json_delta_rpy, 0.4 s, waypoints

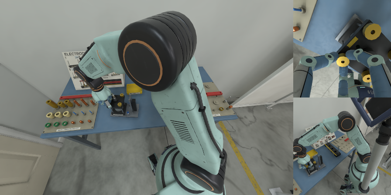R 427 269 1009, 0 1 -100, -30 -95 0, 19, tips 0 -16 146, 17 7 146, -13 11 145. Base. Head -24 54. Camera 39 181 1520, 53 -24 -81, -41 -91 0

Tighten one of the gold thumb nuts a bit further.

{"arm": {"position": {"x": -0.4, "y": -0.9, "z": 1.0}, "rotation": {"roll": 0.0, "pitch": 0.0, "yaw": -0.2}, "grip": 0.21, "thumb": {"thumb_x": 0.0, "thumb_y": -6.3, "thumb_z": 0.4}, "index": {"index_x": 5.5, "index_y": 3.1, "index_z": 0.5}, "middle": {"middle_x": -5.4, "middle_y": 2.9, "middle_z": 0.5}}, "base": {"forward": 0.1, "left": -0.1, "turn_left": 0.0}}
